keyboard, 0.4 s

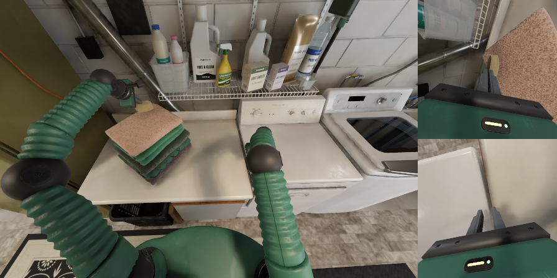R 257 749 499, 1 99 17, -100 2 -5, 24. L -363 405 612, -8 74 67, 9 68 -73, 3. Base. Head 4 49. Camera 837, -1 76 65, 100 2 0

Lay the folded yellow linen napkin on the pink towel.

L> d1 f24 s9 i4 j1 x2
